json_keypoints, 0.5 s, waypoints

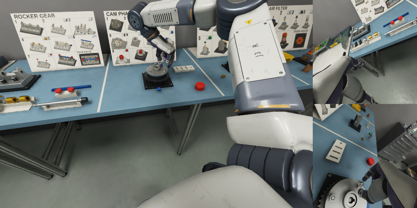R 566 -354 98, 0 0 -100, -60 -80 0, 12, tips 14 28 124, 15 65 126, 7 45 64, -10 42 57, -22 41 52. L 400 400 164, 0 0 -100, -100 0 0, 96, tips 15 12 123, 21 -106 124, 4 -106 125, -13 -107 122, -28 -104 102. Base. Head -31 46. Camera 120 -41 383, 60 -35 -72, -51 -86 0
{"right": {"points": [565.3, -354.5, 217.7, 575.1, -341.6, 97.7, 556.0, -366.9, 97.6], "thumb": [13.7, 28.3, 124.5], "index": [15.4, 65.0, 125.6], "middle": [6.5, 45.0, 63.8], "ring": [-10.3, 42.1, 57.2], "little": [-22.1, 41.0, 51.8]}, "left": {"points": [400.1, 400.3, 284.1, 341.9, 400.2, 164.2, 457.9, 400.3, 164.0], "thumb": [15.1, 12.0, 123.1], "index": [21.1, -105.7, 124.2], "middle": [4.0, -106.2, 125.3], "ring": [-12.5, -106.9, 121.5], "little": [-28.1, -104.4, 102.2]}, "base": [0.0, 0.0, 0.000], "head": [-0.532, 0.801]}

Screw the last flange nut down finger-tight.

{"right": {"points": [564.5, -354.1, 227.7, 571.6, -339.0, 107.7, 557.8, -368.4, 107.6], "thumb": [13.9, 26.6, 124.5], "index": [14.7, 66.2, 125.5], "middle": [6.6, 43.5, 73.2], "ring": [-10.3, 40.2, 64.8], "little": [-21.0, 39.6, 57.5]}, "left": {"points": [399.7, 399.9, 284.4, 341.6, 399.8, 164.5, 457.6, 399.9, 164.4]}}
